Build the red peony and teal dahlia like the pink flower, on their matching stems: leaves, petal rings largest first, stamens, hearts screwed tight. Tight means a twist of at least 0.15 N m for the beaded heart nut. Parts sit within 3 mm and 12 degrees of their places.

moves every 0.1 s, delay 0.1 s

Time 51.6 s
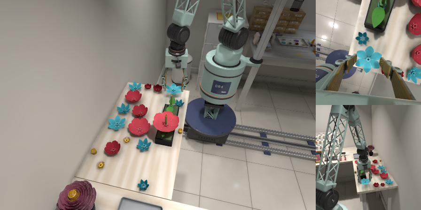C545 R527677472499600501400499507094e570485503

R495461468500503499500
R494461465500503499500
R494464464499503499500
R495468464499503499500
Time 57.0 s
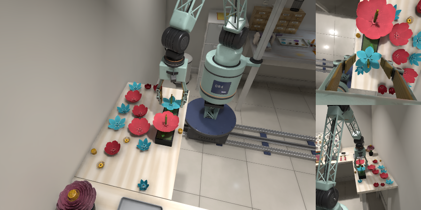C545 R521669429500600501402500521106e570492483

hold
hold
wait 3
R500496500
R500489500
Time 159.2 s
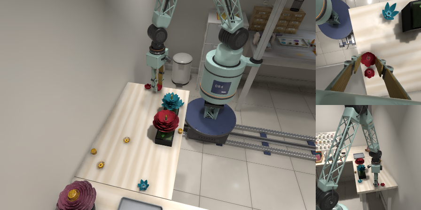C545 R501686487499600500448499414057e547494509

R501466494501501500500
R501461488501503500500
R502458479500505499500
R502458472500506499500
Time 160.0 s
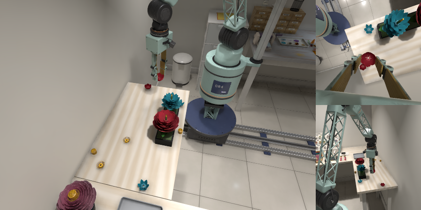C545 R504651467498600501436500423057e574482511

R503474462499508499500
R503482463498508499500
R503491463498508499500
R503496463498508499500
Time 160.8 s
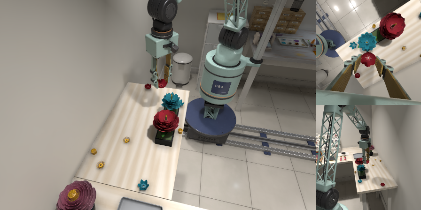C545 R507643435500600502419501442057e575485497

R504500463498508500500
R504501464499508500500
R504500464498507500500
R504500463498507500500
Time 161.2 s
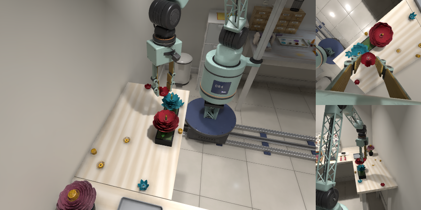C545 R509642419499600502412500452057e574489489

R503500463498508500500
R503501463499508500500
R504500465499507500500
R503501467498507500500
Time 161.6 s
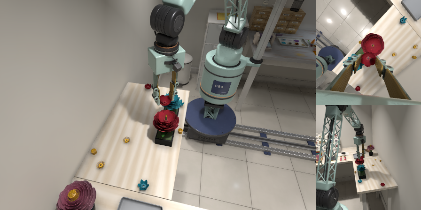C545 R511642404499600502407500463057e573493479

R503502473498506500500
R502503479498504500500
R502503487499503500500
R501503494
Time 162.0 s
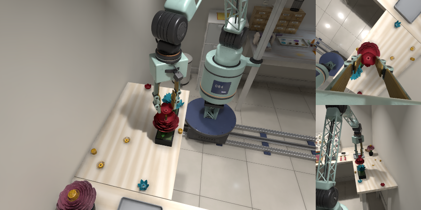C545 R512643394500600502405500469057e572496473

R500503498
R500503499
R500503500
hold
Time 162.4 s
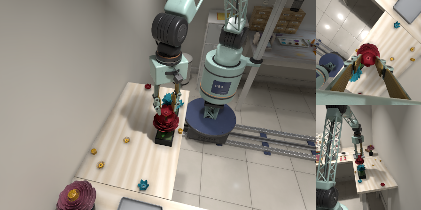C545 R512645394500600501405500470057e572497473

hold
hold
R501501500500499500500
R501501500500498500500
R501502500
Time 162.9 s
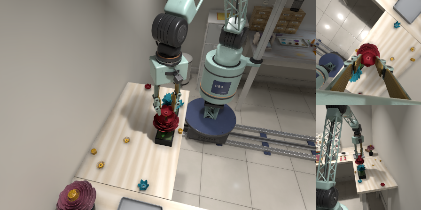C545 R512645394500600501405500469057e572497473

R500503500
R500505500
R500506500
R500507500
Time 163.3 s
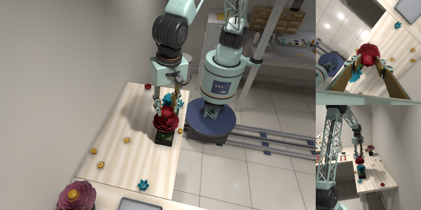C545 R512647394500600501405500468057e571497472

R500508500
R500508500
R501507500
R501506500
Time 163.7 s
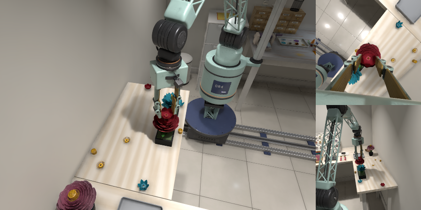C545 R512650394500600501405500468057e570498471

R500505500
R500505501
hold
hold
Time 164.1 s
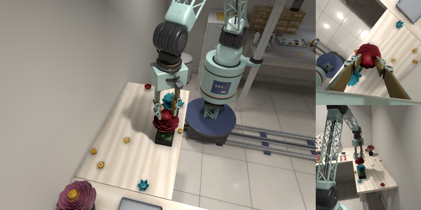C545 R512652394499600500405500468057e570499470

R501501501500500500514
R501501501500500500512
hold
hold
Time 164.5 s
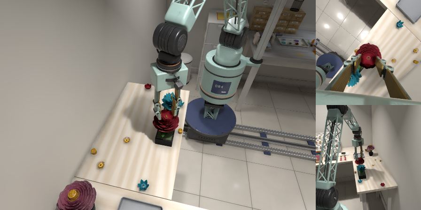C545 R512652394499600500405499468069e570499471

hold
hold
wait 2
R500495501
R501491503500501500500
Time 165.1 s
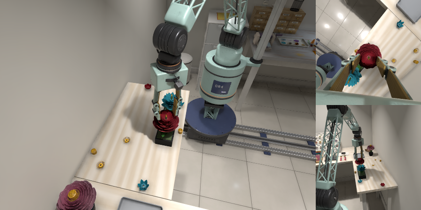C545 R512652394500600500405500468069e570498471

R504490510500504500500
R507492518500507500500
R511495528500511500500
R514498534500514499500
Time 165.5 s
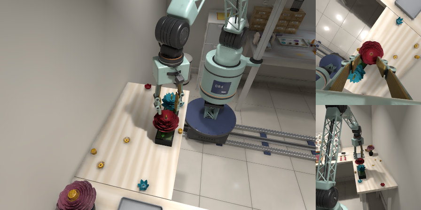C545 R515648402499600500402499478069e574494477

R515500539501516499500
R515500542501517499503
R516501542501517499500
R516502542501516499500
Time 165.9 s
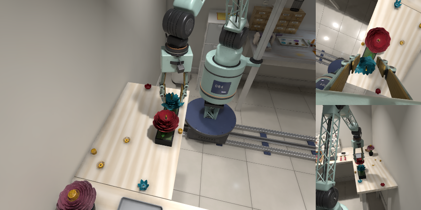C545 R522648420500600499400500504070e579487489

R516506542502516499500
R516511543502516499496
R516521542502517500500
R516528543502516500495
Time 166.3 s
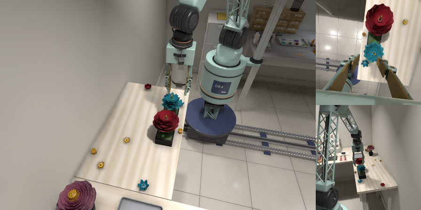C545 R529654438500600499404500529070e583482498

R514532537502514499500
R511533530501511499500
R508534520501508499500
R506535511502505500500
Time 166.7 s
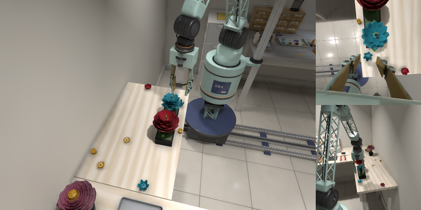C545 R535668452500600499411501545067e578484497

R503536504
R502535502501500500500
R500531501
R500526500
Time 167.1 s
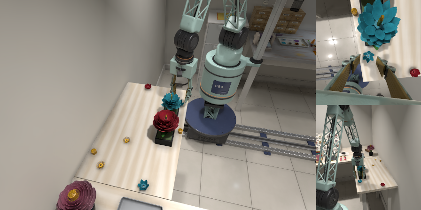C545 R535684453501600501412500547067e569492487

R500518500
R500510500
R500504500
hold
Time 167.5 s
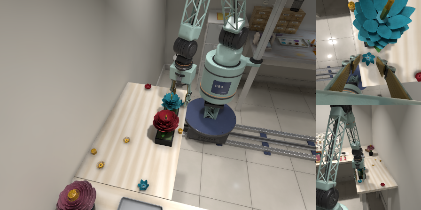C545 R535689453500600501412500547067e565495483

R500500500
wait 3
R500501500500500500493
hold
hold
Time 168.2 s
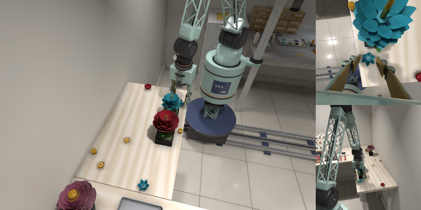C545 R535690453500600500412500547067e565495483

R500500500
R500500500500500500490
hold
hold
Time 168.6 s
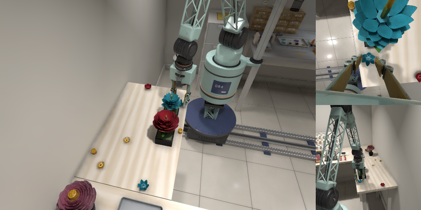C545 R535690453500600500412500547052e565495483

hold
R500500500500500500494
hold
hold
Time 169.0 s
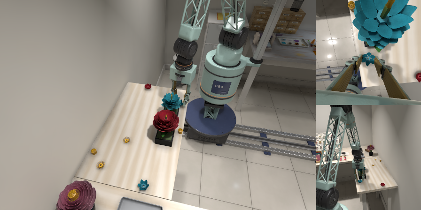C545 R535690453500600500412500547051e565495483

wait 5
R500495500
R500488500
R501478501
R501469500
